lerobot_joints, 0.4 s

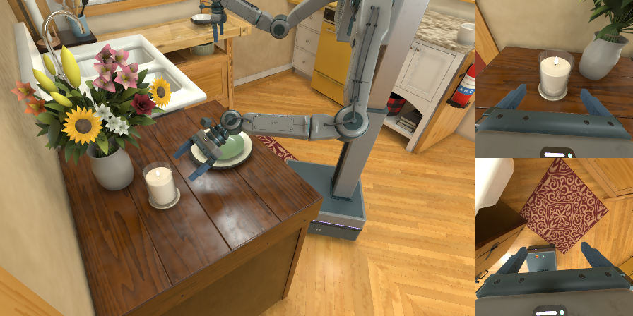R joints 48 0 68 0 -116 0, 724 -239 1084, 0 0 -100, 0 -100 0, 110. L joints 1 47 86 -5 -48 -116, 585 705 1014, 63 62 -47, 70 -71 0, 110. Torso joints 916. Camera 277 1290 1646, 16 -71 -68, -98 -22 -1
{"right_j1.pos": 48.0, "right_j2.pos": 0.1, "right_j3.pos": 67.7, "right_j4.pos": 0.0, "right_j5.pos": -115.6, "right_j6.pos": -0.1, "right_grip.pos": 100, "left_j1.pos": 0.8, "left_j2.pos": 47.4, "left_j3.pos": 86.3, "left_j4.pos": -5.4, "left_j5.pos": -48.0, "left_j6.pos": -115.7, "left_grip.pos": 100, "t1.pos": 915.8}

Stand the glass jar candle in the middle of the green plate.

{"right_j1.pos": 47.9, "right_j2.pos": 0.1, "right_j3.pos": 67.9, "right_j4.pos": 0.0, "right_j5.pos": -115.7, "right_j6.pos": -0.1, "right_grip.pos": 100, "left_j1.pos": 11.9, "left_j2.pos": 43.5, "left_j3.pos": 70.4, "left_j4.pos": -4.4, "left_j5.pos": -39.3, "left_j6.pos": -124.6, "left_grip.pos": 100, "t1.pos": 915.8}
